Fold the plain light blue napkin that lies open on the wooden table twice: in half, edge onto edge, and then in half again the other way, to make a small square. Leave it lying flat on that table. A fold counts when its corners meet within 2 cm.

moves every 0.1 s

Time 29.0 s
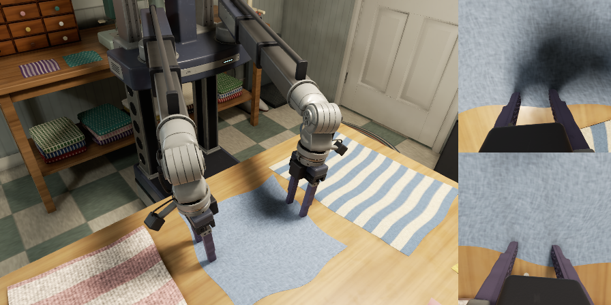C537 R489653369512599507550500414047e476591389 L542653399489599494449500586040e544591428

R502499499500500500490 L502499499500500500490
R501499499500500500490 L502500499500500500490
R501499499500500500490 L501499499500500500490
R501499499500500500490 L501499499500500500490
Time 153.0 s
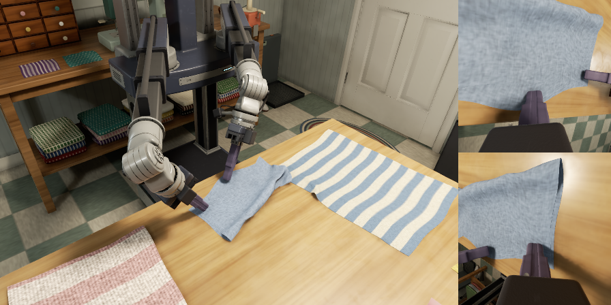C537 R487652399540584537438555444000e458599401 L500652425473584454457446428000e515599479

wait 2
L500499501500499500500
R501496501502500498500 L501495502498495503500
R503492503504499496500 L503492503496491505500
R509489509505499495500 L509491507491493495500
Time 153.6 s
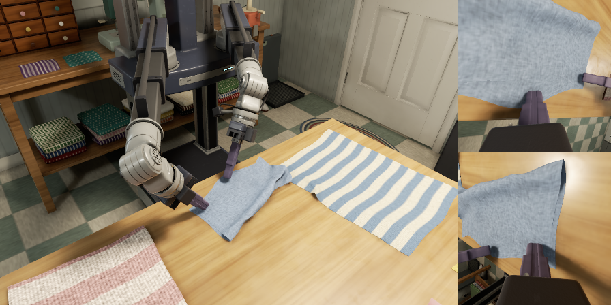C537 R487651399542582539439557445000e458599400 L500651425473582450463443426000e515599482

R516490515504500495500 L514493511489497481500
R521493519 L516495514490501471500
R522495521501500498500 L517495514494503466500
R524497522 L519495515499505464500
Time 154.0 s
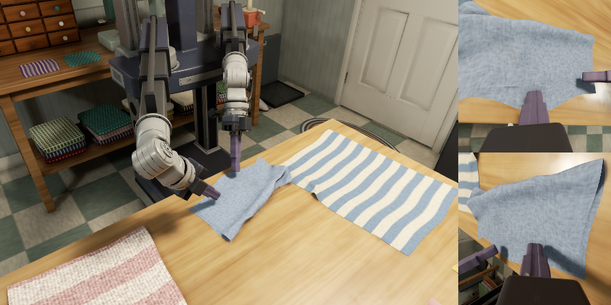C537 R494648406546578542442562447000e462599405 L506649430500580440446449433000e506599493

R525498523 L521495516504505464500
R527500525499500501500 L524500519512504468500
R529503526498500503500 L526505521519502473500
R523507520496500505500 L521508517519500484500
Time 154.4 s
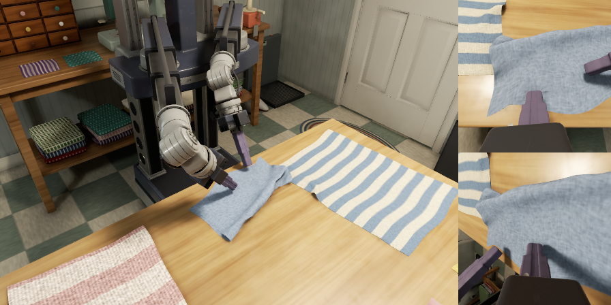C537 R506649416544580541441560446000e471599414 L516650438534581452426492433000e497599494

R515509513494500506500 L513508511515499493500
R506506506 L506505506
R502502503498500502500 L502502503503500500500
L500500501
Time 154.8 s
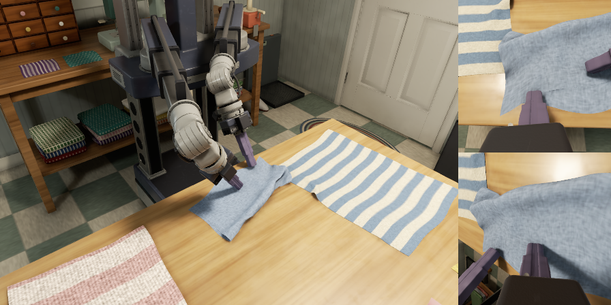C537 R508652418540584537438555443000e477599419 L518652440537584460426500432000e497599490

hold
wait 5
R500500500 L499500500501500501500
R500500500499500501500 L499501500502500501500
L499501500
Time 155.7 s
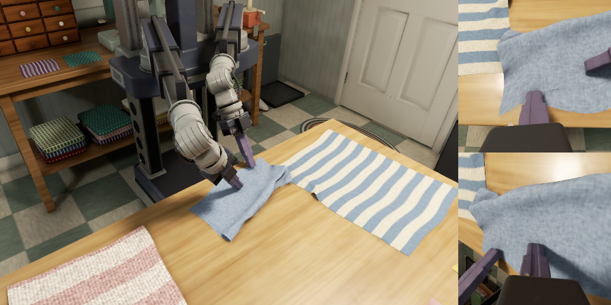C537 R508652418540584537438555443000e477599419 L518652439536584461426500432000e497599489

hold
L500500500500500501500
hold
hold
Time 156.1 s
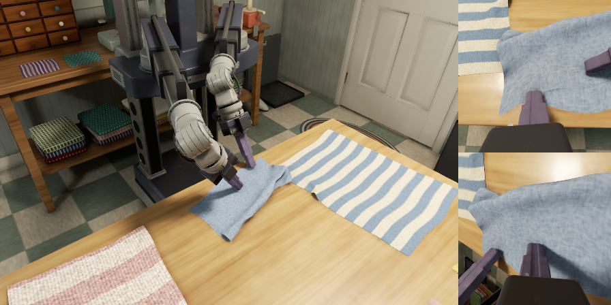C537 R508652418540584537438554443000e477599420 L518652439536585461426500432000e497599489

L499500501500499500500
R501500501 L499500501500498500500
L499500503500496500500
L499500504500494501500
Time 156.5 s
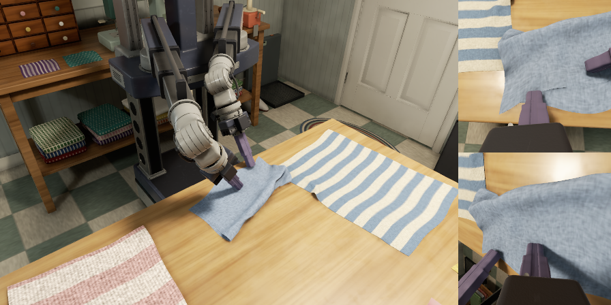C537 R508652418540584537438554443000e477599420 L518652440538585462429500430000e496599488

L498500506500493500500
L498500506500492500500
R500500500
L500500502
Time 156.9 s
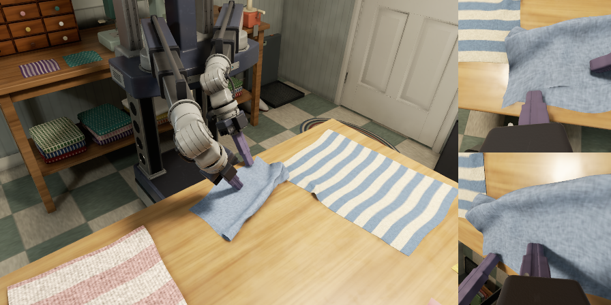C537 R508652418540584537438554443000e477599420 L517652442540585465435500424000e494599488

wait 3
R501498501 L500497500
R501491501e501491502 L500491500e500491499
R501482501e500483501 L500482500e500483499
R500473501e499477499 L500473501e499477500
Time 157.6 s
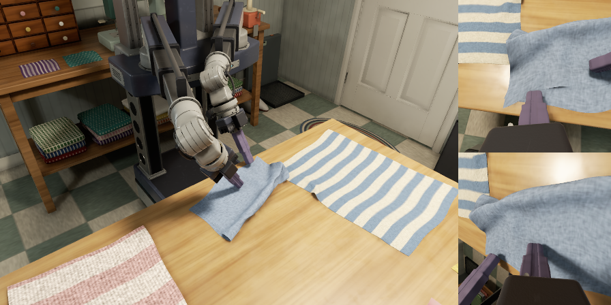C537 R508650418540584537438554443000e477596420 L517650442540585466435500424000e494596488

R500469501e498475498 L500469501e498475501
R500469500e498475498 L500469501e498475501
R500472500e500476500 L501472500501499501500e500476499
R501479500e502478502 L501479500e502478497
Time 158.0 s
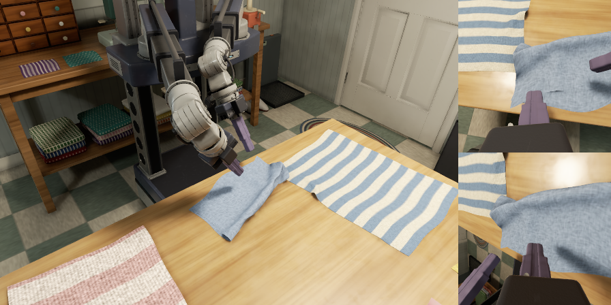C537 R508639418540584537438555444000e477586419 L517639442541584465435500424000e493586489

R501488501e502487503 L501488500e502487497
hold
hold
hold
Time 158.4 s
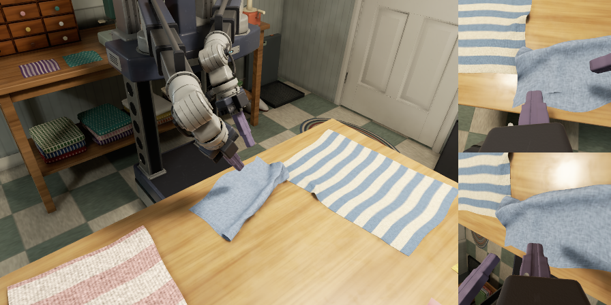C537 R508636418539584536438554443000e477583420 L517636442541585466435501424000e494583488

hold
R498501501498500501510 L503503496499502506510
R495503502495500501500 L505508491499504513500
R493506503492500502500 L509512484499505521500
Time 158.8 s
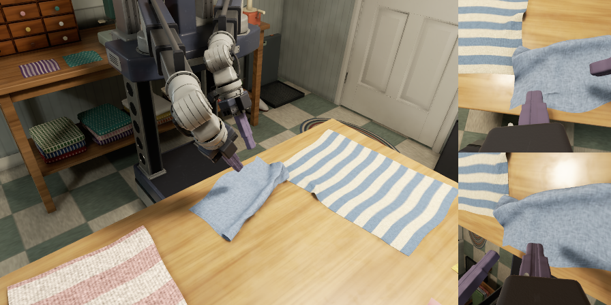C537 R508637418539586534437552442003e477583421 L518638440533587465434495425000e498583487

R491507504489500502514 L510512479500506526517
R491508504487500503500 L511509474502506528500
R492509505486500504509 L511505471504506527519
R495509504485500505500 L509503469508505523500
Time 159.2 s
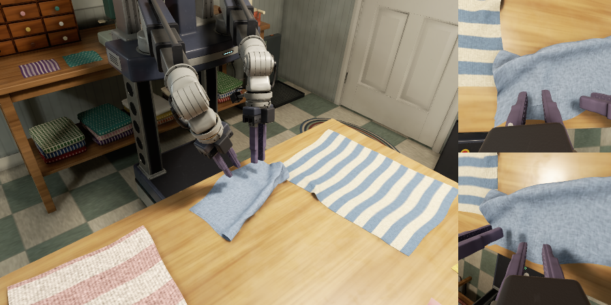C537 R504640420535591520436539434025e475583431 L521642430498594467434474430025e520583476

R497508503484499506510 L507503468512504519511
R499507503484498506500 L504503468517502513500
R501505503484497507509 L502503468520501509510
R502503503485497508500 L499502471522501503500
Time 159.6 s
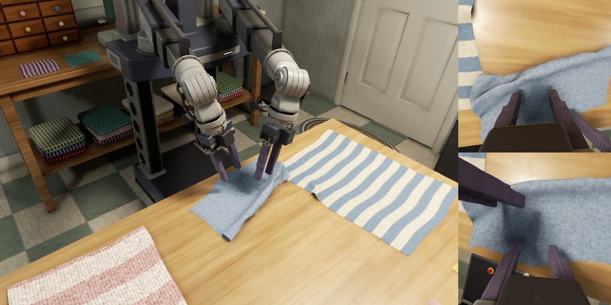C537 R503643421527596500435519427043e478583444 L523643417478597487437476426044e533583450

R503501504486498508504 L497501473522501499504
R503500504489498506500 L496499479519500497500
R503499503493498505500 L497498485514500496500
R502499501496499503500 L499498494508500497500
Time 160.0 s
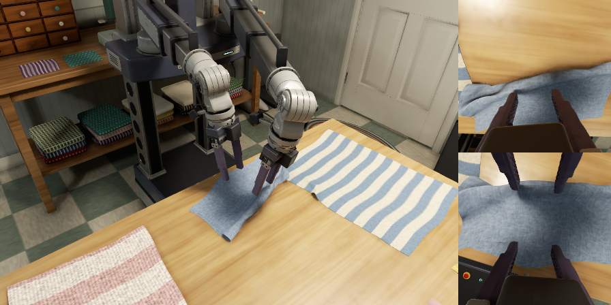C537 R504644422518597487436501423047e483583453 L522644408480597513436497423048e531583425

hold
hold
hold
hold
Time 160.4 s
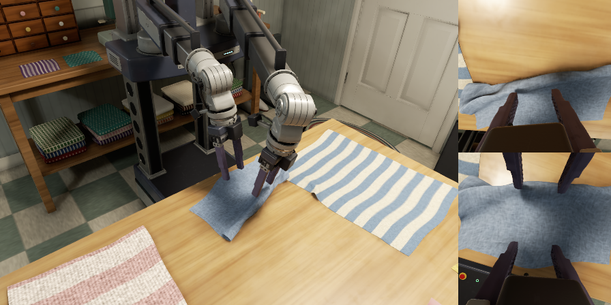C537 R505644422517597485436499423047e484583454 L522644408482597515436500423048e530583423

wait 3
R500500501 L500500501
R500501501 L500501501
R500502501 L500502501
R500502501 L500502500
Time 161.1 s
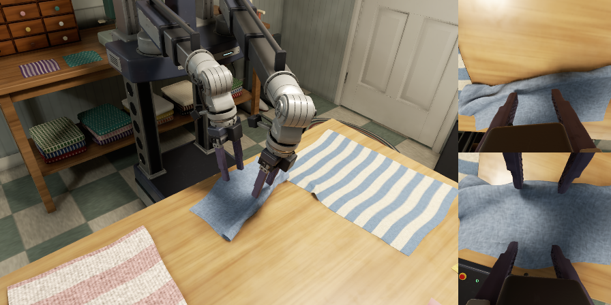C537 R505645422517597485436500423047e484583454 L522645408482597515436500423048e530583423

R500502501 L500502500
R500502501 L500502501
R501503501 L500502501
R501503501 L500503501
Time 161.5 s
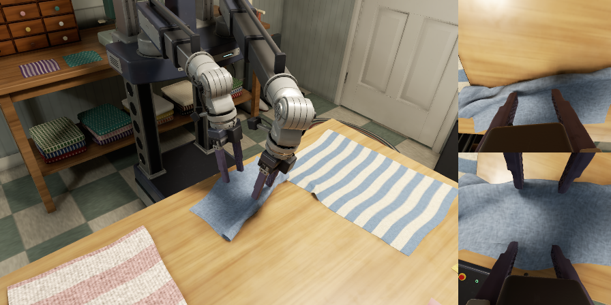C537 R505646422517597485436500423047e484585454 L522646408482597515436500423048e530585423

R500504501 L500504501
R500504501 L500504501
R500504501 L500504501
R500504501 L500504501
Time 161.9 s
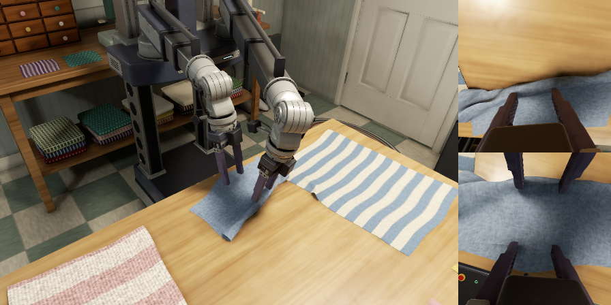C537 R505648422517597485436500423047e484587454 L522648408482597515436500423048e530587423

R500504501 L500504501
R500504500 L500504501
R500504500 L501504500
R500505501 L501505500
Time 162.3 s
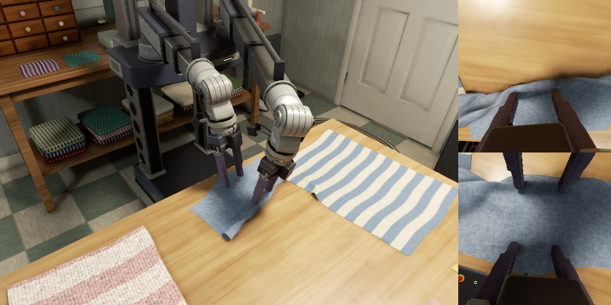C537 R505651422517597485436500423047e484589454 L522650408482597515436500423048e530589423

R500505501 L500505501
R501504501 L500504501
R501504501 L500504501
R500504501 L500504501
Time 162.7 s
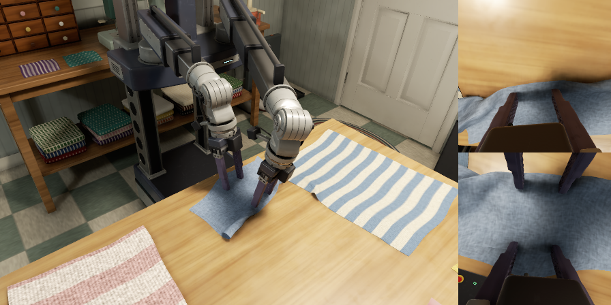C537 R505652422517597485436500423047e484591454 L522652408482597515436500423048e530591423

R500504501 L500504501
R500499500e500500500 L500499500e500500500
hold
hold
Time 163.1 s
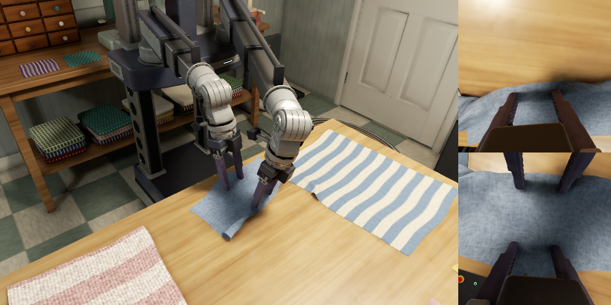C537 R505653422518597485436500423047e484592454 L522653408482597515436500423048e530592423

R500499501
hold
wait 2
L501500501499500499500
R500500500500500501500
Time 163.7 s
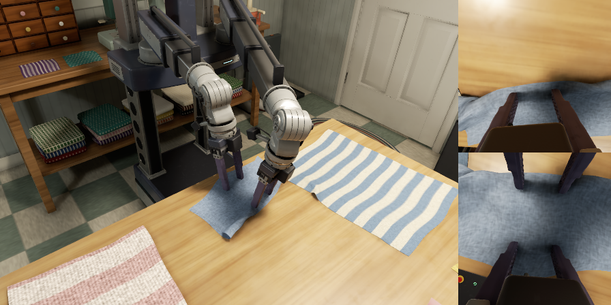C537 R505653422517597485436500423047e484592454 L522653408482597515436500423048e530592423

hold
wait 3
L500500500500500499500
R500500500500500501500
hold
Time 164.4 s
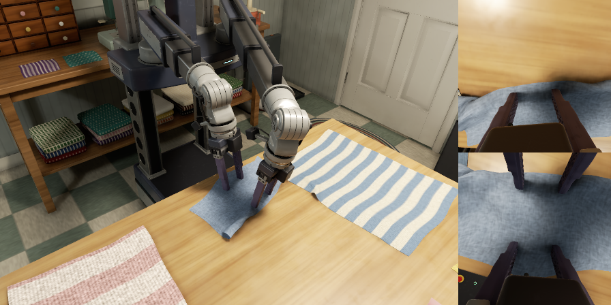C537 R505653422517597486436500423047e484592454 L522653408483598514436500423048e529592423

hold
R501500501500500500490 L501500501500500500490
R501500501500500500490 L501500501500500500490
R502500502500500501490 L502500502500500500490
hold
L502500502500500500490
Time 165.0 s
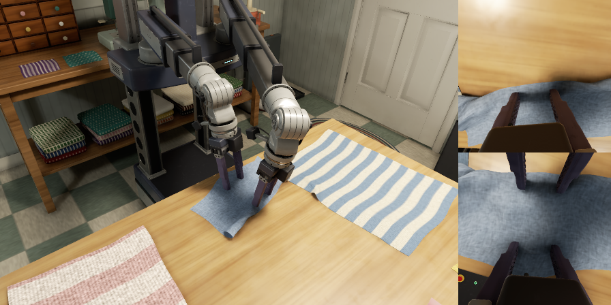C537 R505653423517598486436500423041e485592454 L522653408483598514436500423039e529592424

R501500501500500500490 L501500501500500500490
R501500501500500500490 L501500501500500500490
R501500500500500500490 L502500501500500500490
R501500500500500501490 L502500501500500500490
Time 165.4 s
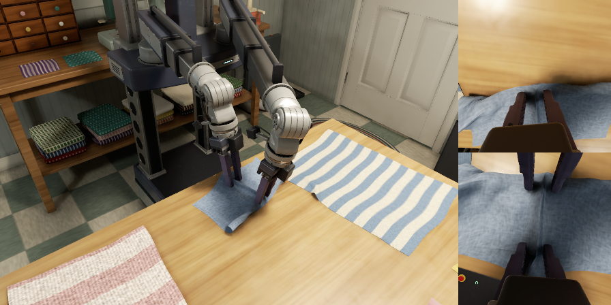C537 R505653423517598486436500423022e485592454 L522653409483598514436500423022e530592425

R501500501500500501490 L502500502500500500490
R502500501500500500491 L502500502500500500490
R501499501500500500493 L502500501500500500493
R501500501500500500495 L502500501501500500494
